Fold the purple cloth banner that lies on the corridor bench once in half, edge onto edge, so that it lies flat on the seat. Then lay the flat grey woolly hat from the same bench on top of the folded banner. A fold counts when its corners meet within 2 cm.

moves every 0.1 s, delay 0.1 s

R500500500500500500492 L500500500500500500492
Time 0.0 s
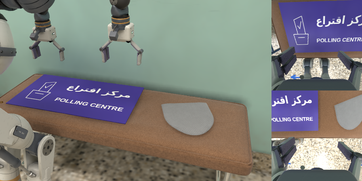C530 R485598471500600500595500470120e448487489 L400614517500600500596500470120e349515531

R496501507 L501500498
R489503517500500500479 L503501495500500500480
R481505530 L506501490
R476506540500499500467 L508502487500500500468
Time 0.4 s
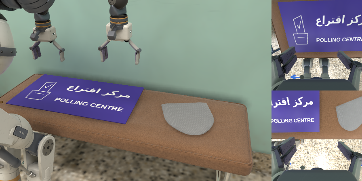C530 R481599477500600500595500470112e443488491 L401614515500600500596500470102e350515530

R472507546e471502506 L509502485
R471508547501499501484e483496500 L509502485500499500489
R471508548e489497499 L509501485
R472507548501500501487e489500501 L509502485500500500487
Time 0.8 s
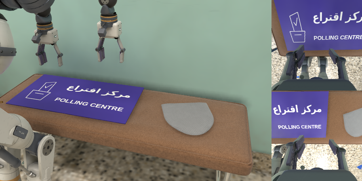C530 R470602495500600500596500471074e433488492 L405615510500600500596500471075e355515528

R471507549501500500500e487504503 L509502485
R471508548501500500488e489507504 L509502486500500500488
R471509549e489509505 L509502485
R472508548502499501492e491514507 L509502486500499499492
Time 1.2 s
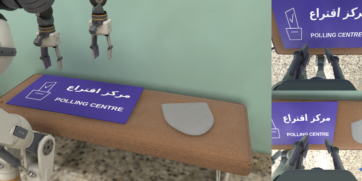C530 R460605511501600500596499471051e428490494 L408616504499600500596501471052e359516526

R472509548e493516508 L509503486
R471511547e495519509 L509503485
R479509536501500500500e505514507 L507502489
R490505519e518501501 L503501494
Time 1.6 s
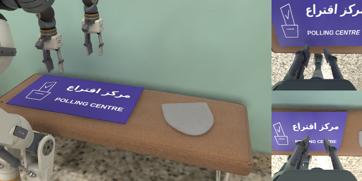C530 R449609530500600500596500472044e424497497 L411616499500600501596500472044e363517524

Re528494498
Re529492496
Re527494496 L500500500
Re526496496
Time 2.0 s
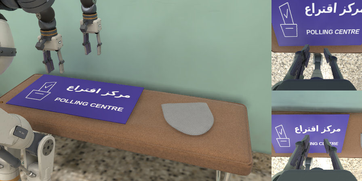C530 R448610533500600501596500472044e432497497 L412617498500600500596500472044e364518523

Re525498496
R498502504500500500496e521503498 L501501498500500500496
R489507519e508513504 L504502494
R479513535 L507503489
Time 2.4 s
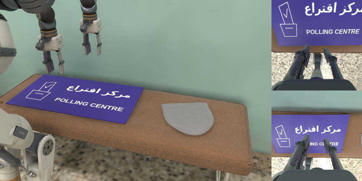C530 R446611535500600501596500472043e442498496 L412617497500600501596500472044e365518523

R473518543 L508505486e509512495
R473519543501499500500 L508505486e505517498
R478516536 L507504489500499500500e502516500
R484512526 L505502492e502512499
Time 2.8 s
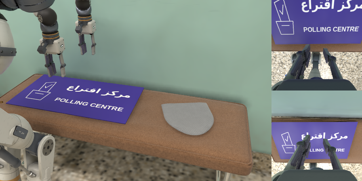C530 R438617550500600501596500472040e437509501 L415618492500600500596500472040e367522522

R491507514 L502502496
L501500498
hold
hold
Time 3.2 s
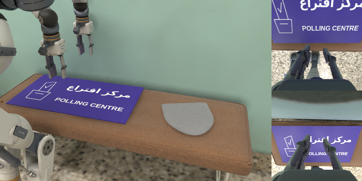C530 R434619555500600501596500472040e434518503 L416619491500600500596500473040e368525521

hold
R500505499e500503501 L500503500499500500500e499505502
R499513498499500501500e500510503 L500510499e499514504
R499522497e500517505 L499519498e500526506
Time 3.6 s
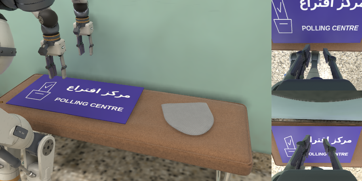C530 R434620555500600502596500472040e434518503 L416620491500600500596500473040e368525521

R499527499e500521505 L499526498e500532507
R500528500e500523505 L500528499500500500500e501532506
R500525501e500522504 L500526500e501529505
R501522501e500519504 L500523501e501526504
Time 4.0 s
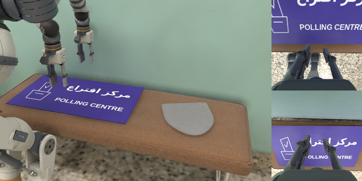C530 R434631554499600501596501472040e434525505 L416630490500600499596500473040e368537524

R501518501e500516503 L500520501e501523504
R500520501e499517503 L501521501e501524504
R500522501e499520503 L501523501e501526503
R500519501e499517503 L501520501e501523503
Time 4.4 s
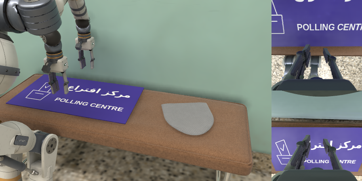C530 R434639554499600501596501472040e434533506 L416639490500600499596500473040e368547525

R501514502e500512502 L500515501501500500500e500519504
R500507501501500499500e500506501 L500508501e500512503
Re501501500
hold
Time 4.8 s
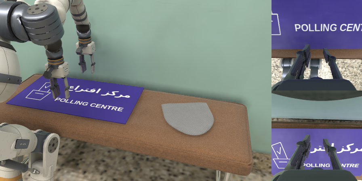C530 R434644555500600502596500473040e433538507 L416644491500600500596500473040e368555527

hold
hold
R500515499 L500514500
R500527499 L500527500
R500534499499500501500 L499534500
